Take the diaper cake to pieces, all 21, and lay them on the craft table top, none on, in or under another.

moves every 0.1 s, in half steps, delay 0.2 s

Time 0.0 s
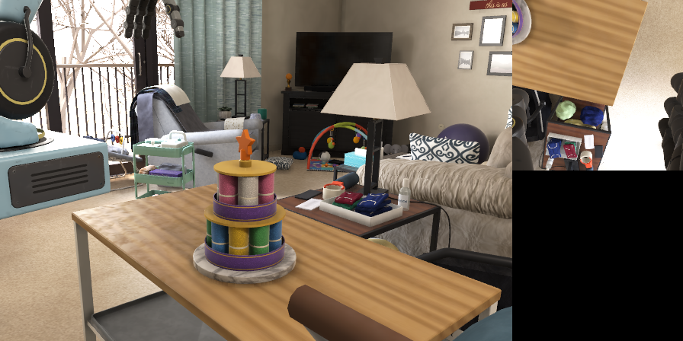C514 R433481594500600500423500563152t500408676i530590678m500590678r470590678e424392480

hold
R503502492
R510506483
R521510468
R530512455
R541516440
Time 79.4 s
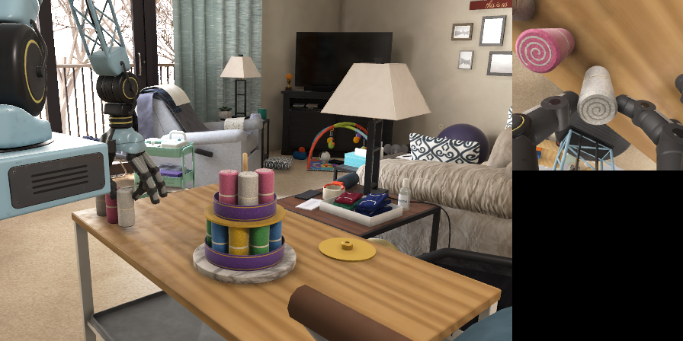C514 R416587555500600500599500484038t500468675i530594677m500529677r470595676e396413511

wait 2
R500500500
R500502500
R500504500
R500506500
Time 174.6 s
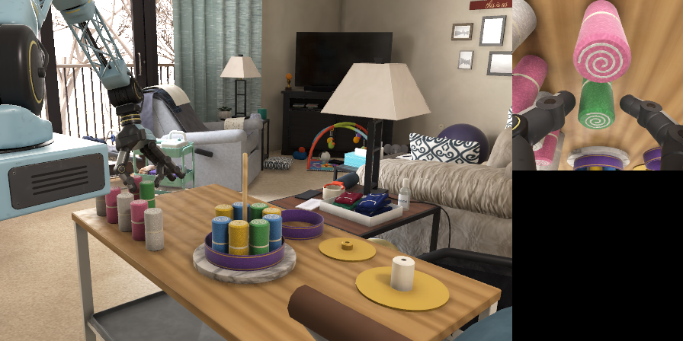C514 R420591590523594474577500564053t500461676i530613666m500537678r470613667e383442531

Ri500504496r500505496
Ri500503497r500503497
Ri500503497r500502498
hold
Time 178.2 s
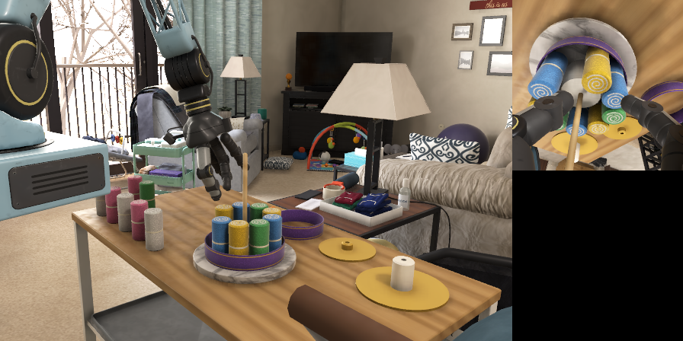C514 R482573519527596493525500597054t500460676i530619662m500538678r470624657e424401495

R500500500
hold
R500506500
R500514500
R499524502
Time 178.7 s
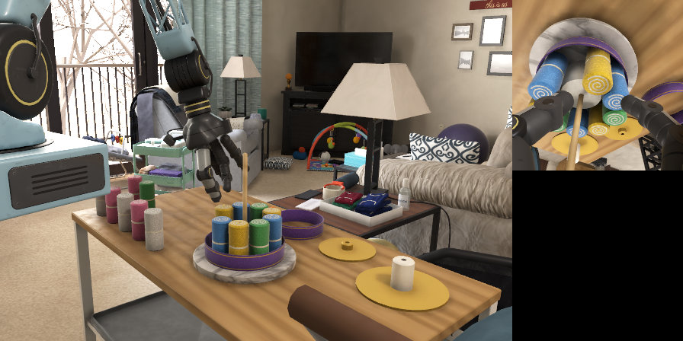C514 R482573519527596493525500597054t500460676i530619662m500538678r470624657e424402495

R499532502
R498536499
R500538497
R500534497
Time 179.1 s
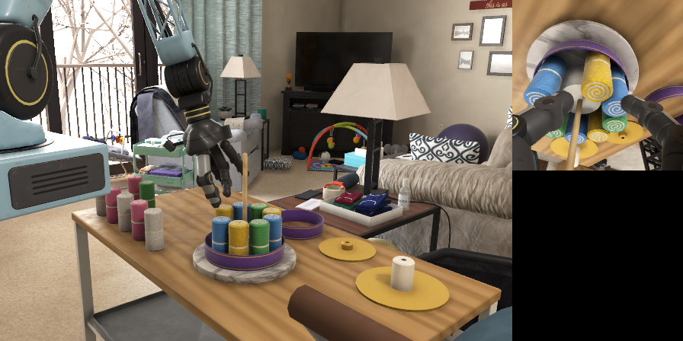C514 R482577519527596493525500597054t500460676i530619662m500538678r470624657e424405499

R500530497
R500522500
R500516500
R500508500
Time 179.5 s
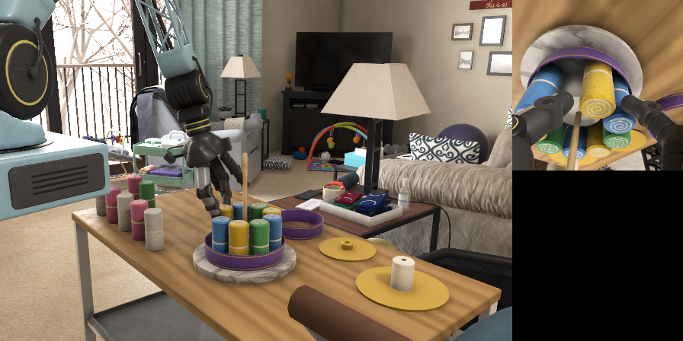C514 R482584519527596493525500597054t500460676i530619662m500538678r470624657e425410505

hold
hold
hold
Rt500502500m500498500
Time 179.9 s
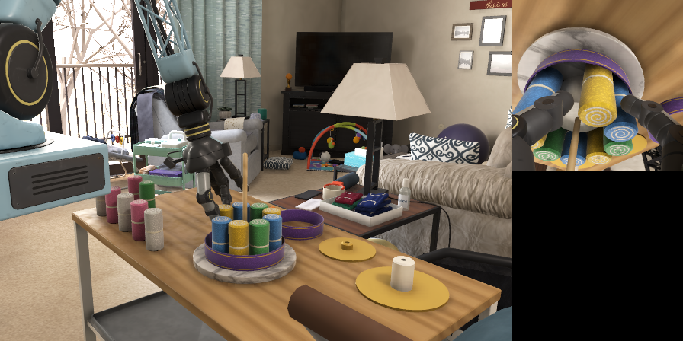C514 R482586519527596493525500597054t500460676i530619662m500538678r470624657e426412507

Rt500505500m500495500
Rt500505500
Rt500505500m500496500
Rt500505500m500496500
Rt500505500m500496500
Rt500505500m500496500
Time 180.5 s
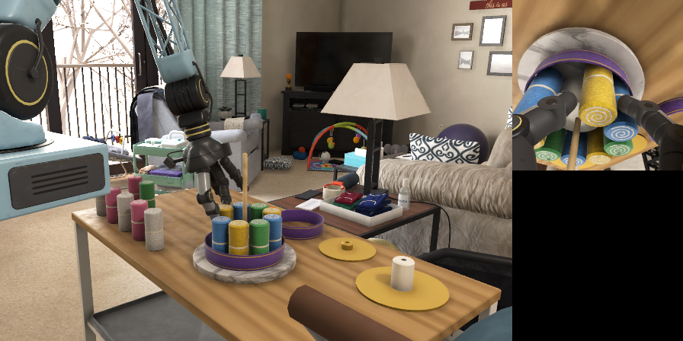C514 R482586519527596493525500597045t500465676i530619662m500533678r470624657e426412507

Rt500502500m500501500
Rt500503499i500505496m500495499r500499501
Rt500506498i500502499m500490497r500494505
Rt500508497i500497503m500486496r500493506
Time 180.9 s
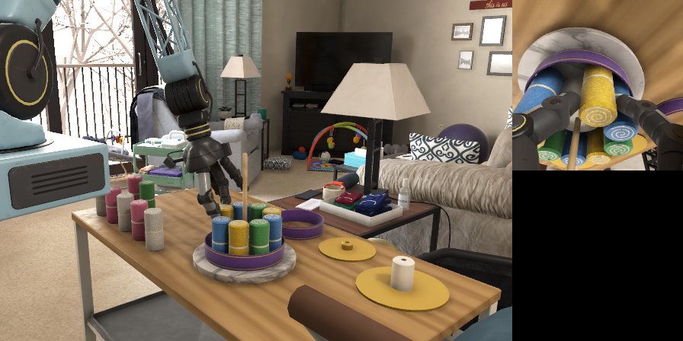C514 R482586519527596493525500597040t500468676i530619662m500531678r470624657e426412507

Ri500492506r500492506
Rt500508498i500492506m500486497r500492506
Rt500508498i500492506m500486496r500492506
Ri500492505r500492505
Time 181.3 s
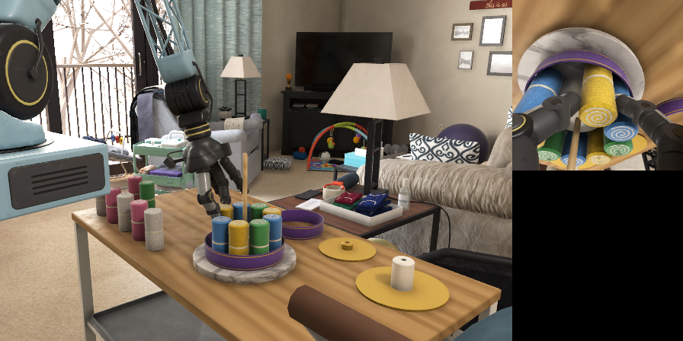C514 R482586519527596493525500597037t500470675i530615665m500530677r470616664e426412507

Rt500509498i500492505m500485496r500492505
R500496500r500492505
R500488500i500494503r500492505
R500478500i500495503r500492504
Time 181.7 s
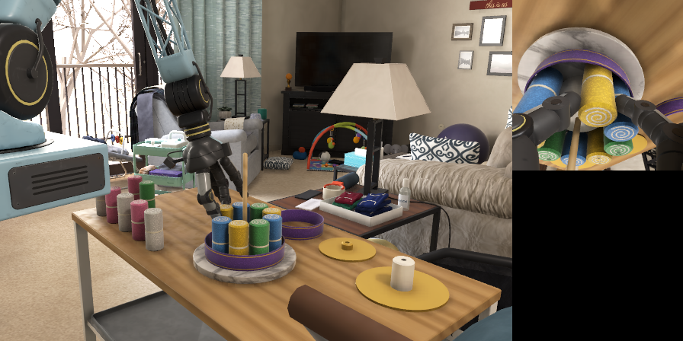C514 R482586519527596493525500597036t500469675i530606671m500529678r470607670e426412507

R500466500i500495502m500486496
R499456502i500496502r500496502
R497444500r500496502
R497432500i500496502
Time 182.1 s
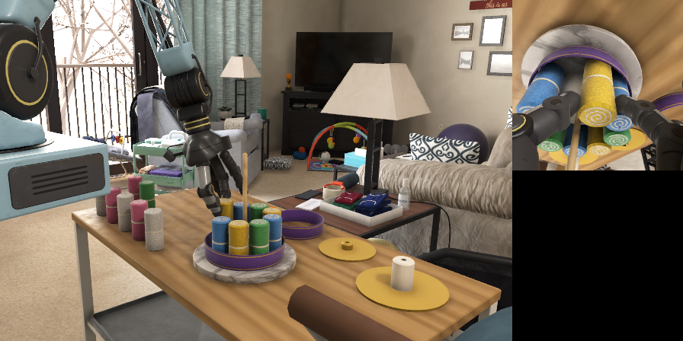C514 R482581519527596494525500597036t500469676i530600674m500529678r470598675e425409504

R497422500
R495416504
R489414509
R474432528
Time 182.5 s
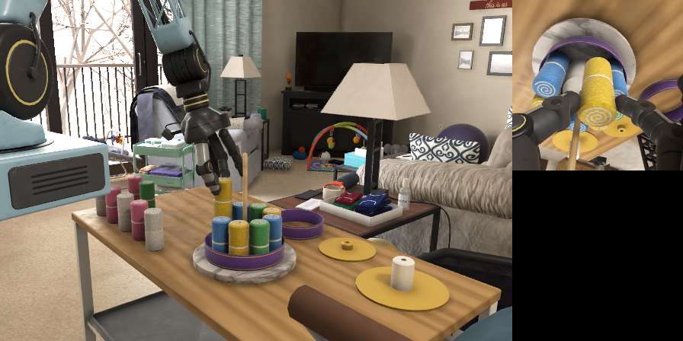C514 R481568519527596494525499597036t500469676i530596676m500529678r470595676e422399492

R455460552498502499500
R440486570497504500500
R432496577
R431498576500504500500
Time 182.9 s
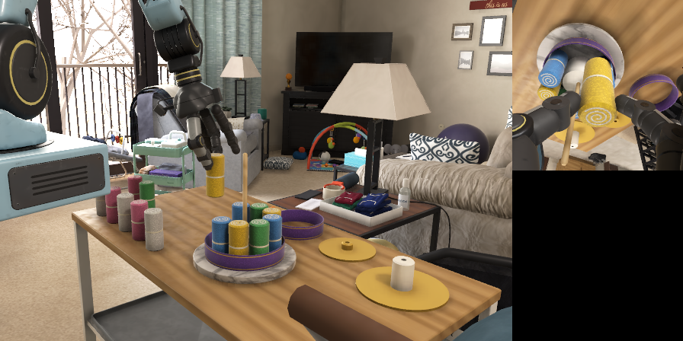C514 R475556526527596493525500597036t500469676i530595676m500529678r470595677e417392481

R429498577500504500500
R427500580500504500500
R428498579502504501500
R431498578502504501500
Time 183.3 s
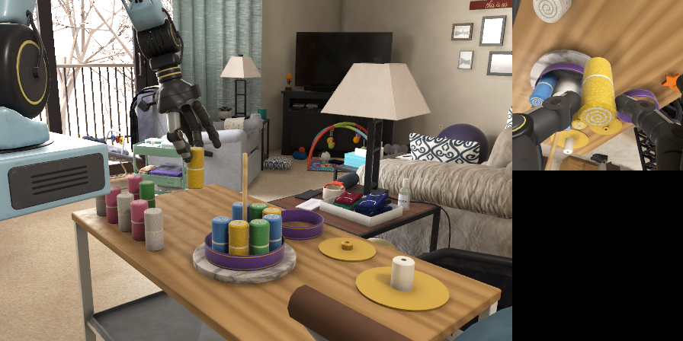C514 R461555541527596492528500596036t500469676i530595676m500529678r470595677e410395487

R431498578
R430498580500502500500e463524535
R429498577500504500500e461524534
R431504571
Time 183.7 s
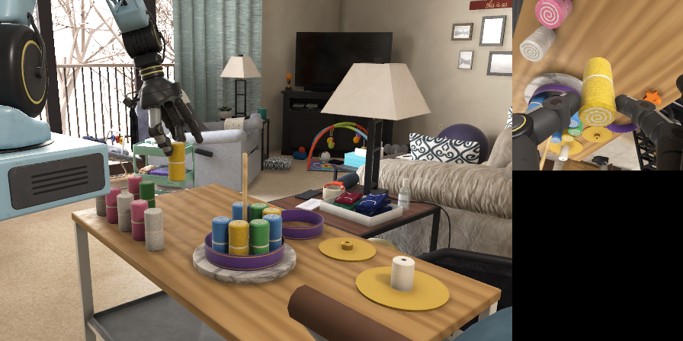C514 R447555557527596491531500595036t500469676i530595676m500529678r470595677e403399493

R443520562502502501500
R461548543502502501500
R481578523
R495594506
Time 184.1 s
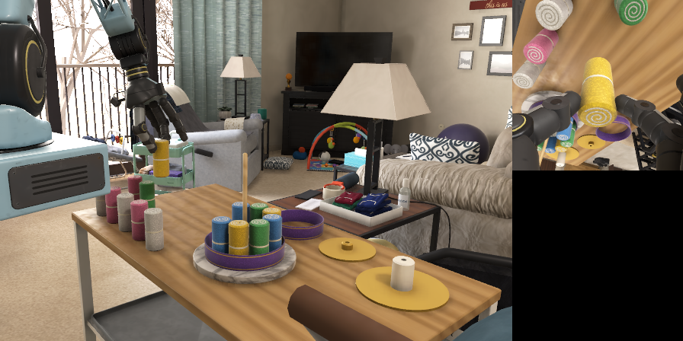C514 R434557571526596491533500594036t500469676i530595676m500529678r470595677e396404500

R499594502
R500582497
R500570497
R504556498
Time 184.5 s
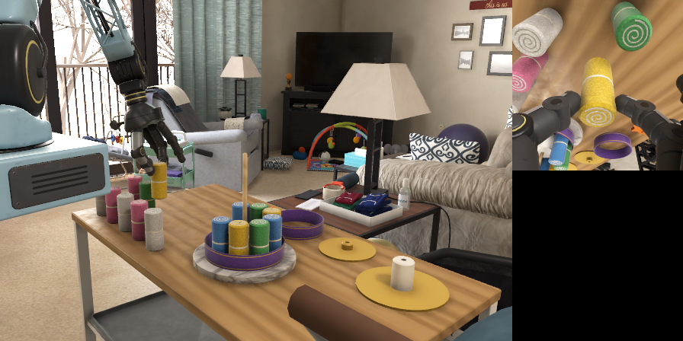C514 R433575573526596490533500594036t500469676i530595676m500529678r470595677e394414512

R503546500
R503534500
R501522498
R501510498
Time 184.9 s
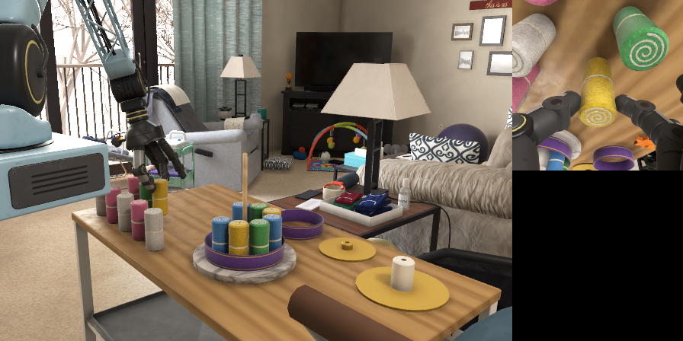C514 R433586572526596491533500594036t500469676i530595676m500529678r470595677e394422519

hold
hold
R500500500
hold
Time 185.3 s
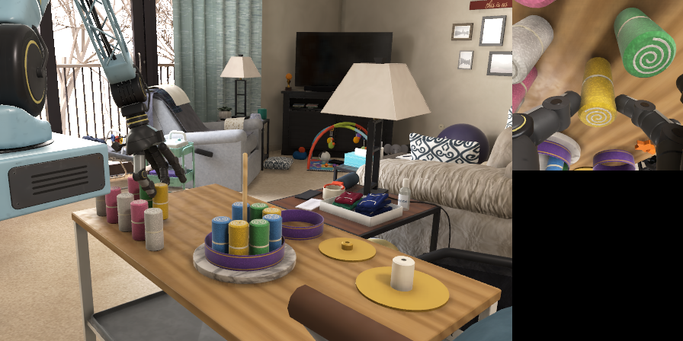C514 R433589572526596491533500594036t500469676i530595676m500529678r470595677e394424521

hold
R500502500
R500506500
R500508500
R500508500
R501506498
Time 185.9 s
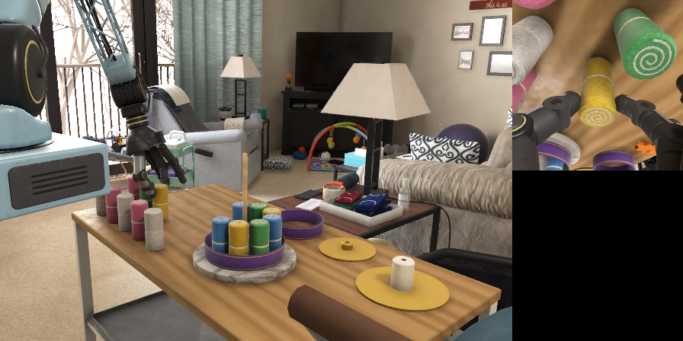C514 R433589572526596491533500594036t500469676i530595676m500529678r470595677e394424521

R501506498
R500506500
R500506500
R500500500
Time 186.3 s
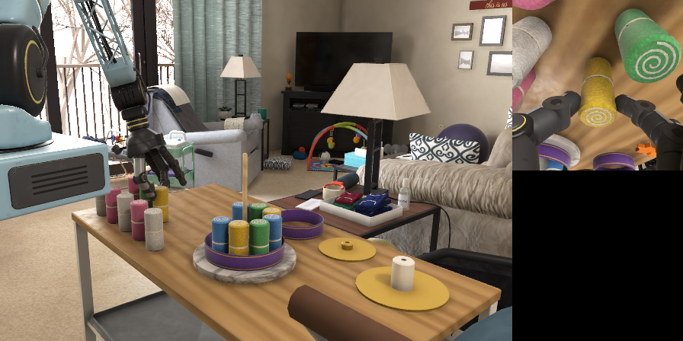C514 R433591572526596491533500594036t500469676i530595676m500529678r470595677e394425522

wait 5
Ri500499500
Rt500504499m500493498
Rt500499500i500501500m500500501
Ri500501500m500501500
Rt500499500
Rt500499500m500501500
Rt500498500m500501500
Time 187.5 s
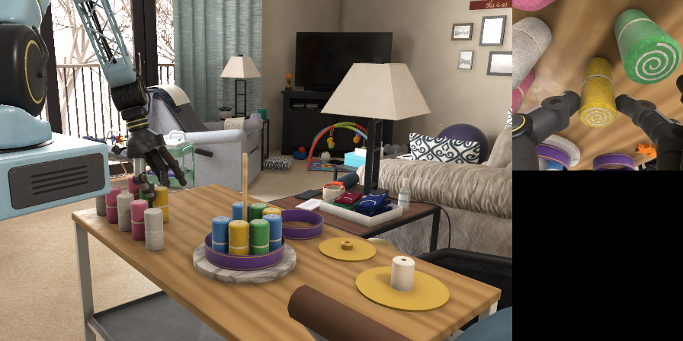C514 R433591572526596491533500594039t500468676i530596676m500531678r470595677e394426522

Rt500494500i500503498m500505500r500504498
Rt500490500i500515491m500509500r500516491
Rt500492500i500521487m500507500r500517491
Ri500519488r500516490
Rt500498500i500515489r500515489
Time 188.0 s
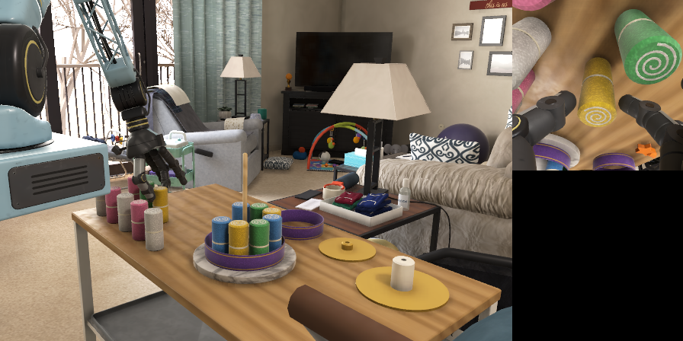C514 R433591572526596491533500594052t500461676i530604672m500537678r470604672e394426522

Ri500509493m500501500r500512491
Ri500506495r500509493
hold
Ri500502498r500502498
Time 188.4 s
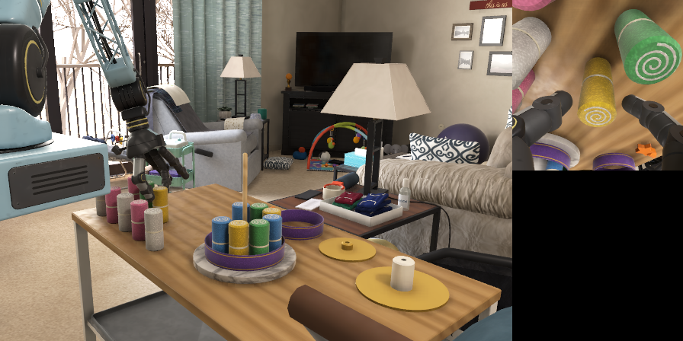C514 R433591572526596491533500594057t500459676i530622659m500539678r470621660e394426522

hold
hold
R500486500r500503497
R502470501
R501452498
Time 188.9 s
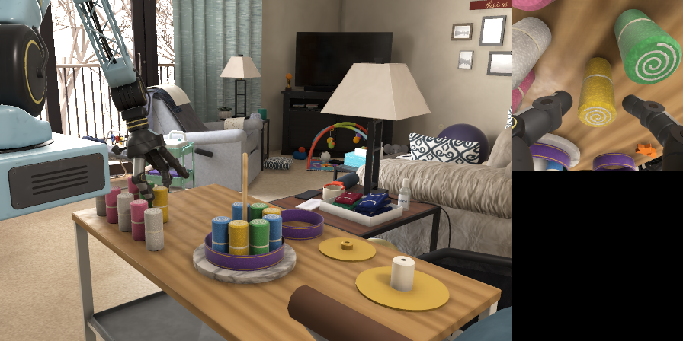C514 R433591572526596491533500594057t500459676i530624657m500539678r470622659e394426522

R502442497
R510430493500502500500
R523428485500504500500
R545440468498508499500
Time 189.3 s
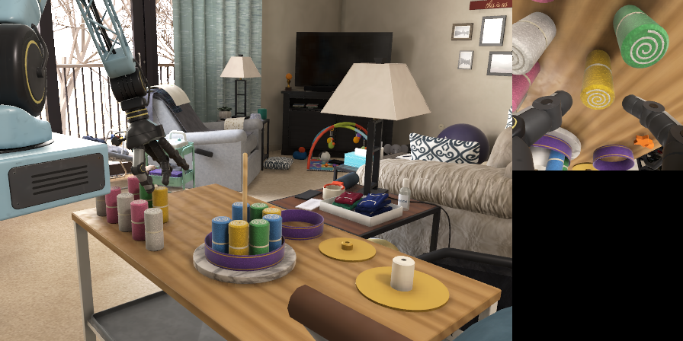C514 R433583572526596491533500594057t500459676i530624657m500539678r470622659e394420517

R564458455498512499500
R580474444497516500500
R589482438499516502500
R591484435500516500500
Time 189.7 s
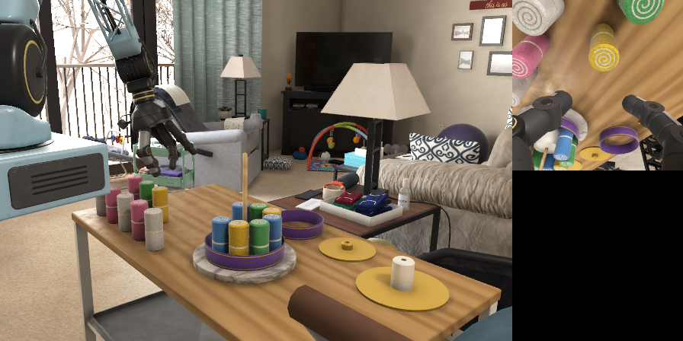C514 R441571567526596490538499593057t500459676i530625657m500539678r470622659e398411509

R590484434500516500500
R587482437500516500500
R586486436498516499500
R586490436498512499500
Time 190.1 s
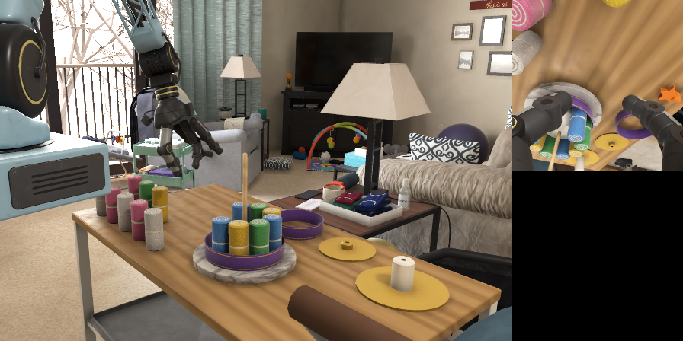C514 R459567554524596487548499588057t500459676i530625657m500539678r470622659e408407504

R582498434498510499500
R582504431500506500500
R579508429
R570510430
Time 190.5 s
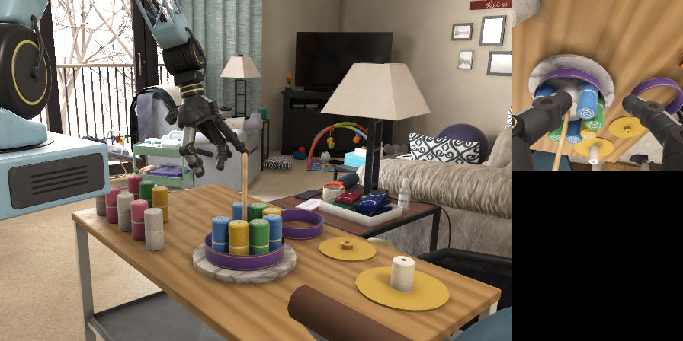C514 R476565541523596485555500583057t500459676i530625657m500539678r470622659e417404500

R562512439
R543518457
R526526474
R510526490
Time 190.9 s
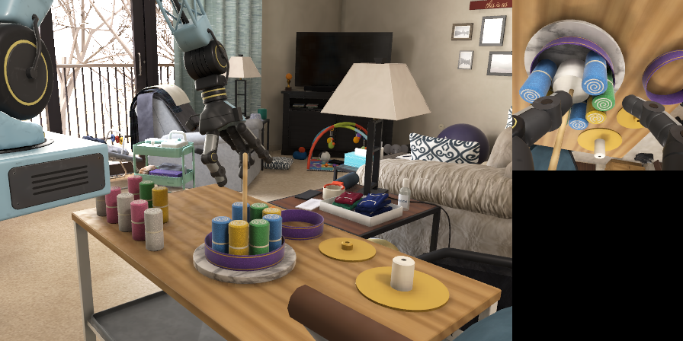C514 R490568528523596485556500583057t500459676i530625657m500539678r470622659e427404497

R504522495
hold
R500504500
hold
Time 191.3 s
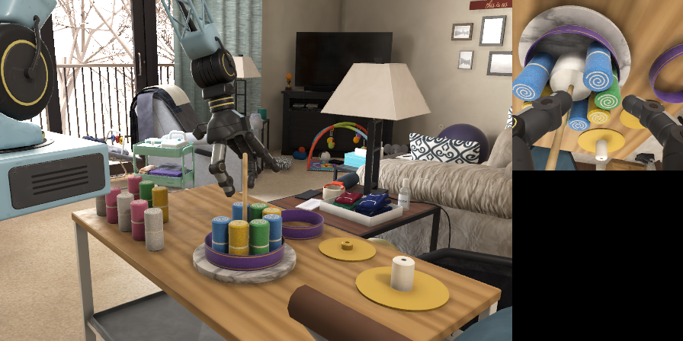C514 R493572524523596485556500583057t500459676i530625657m500539678r470622659e430406500

hold
hold
R500508500
R500518500
